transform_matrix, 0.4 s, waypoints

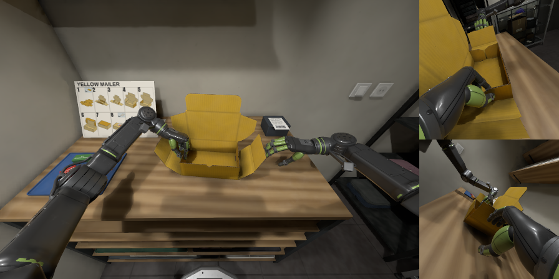R 483 -261 85, 7 61 -79, 11 78 61, 66, tips 15 6 125, 21 87 126, 4 87 125, -13 87 122, -28 89 109. L 522 112 55, -35 -17 -92, -14 98 -13, 0, tips 15 -40 124, 17 -52 125, 7 -45 63, -10 -43 56, -22 -42 51. Base. Head 0 40. Camera 107 -2 502, 77 0 -64, 0 -100 0
right matrix: -0.991 0.112 0.074 0.483 0.134 0.782 0.608 -0.261 0.011 0.613 -0.790 0.085; gripper: 0.066; thumb: 0.015 0.006 0.125; index: 0.021 0.087 0.126; middle: 0.004 0.087 0.125; ring: -0.013 0.087 0.122; little: -0.028 0.089 0.109
left matrix: -0.927 -0.141 -0.347 0.522 -0.085 0.981 -0.173 0.112 0.365 -0.131 -0.922 0.055; gripper: 0.000; thumb: 0.015 -0.040 0.124; index: 0.017 -0.052 0.125; middle: 0.007 -0.045 0.063; ring: -0.010 -0.043 0.056; little: -0.022 -0.042 0.051
base: 0.000 0.000 0.000
head: -0.001 0.697

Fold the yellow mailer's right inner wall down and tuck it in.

right matrix: -0.991 0.109 0.079 0.483 0.134 0.788 0.601 -0.261 0.003 0.606 -0.796 0.084; gripper: 0.065; index: 0.021 0.086 0.126; middle: 0.004 0.086 0.125; little: -0.028 0.088 0.109
left matrix: -0.902 -0.146 -0.407 0.519 -0.085 0.983 -0.163 0.112 0.424 -0.113 -0.899 0.057; thumb: 0.017 -0.062 0.115; index: 0.021 -0.030 0.115
base: 0.000 0.001 0.000
head: 0.008 0.701
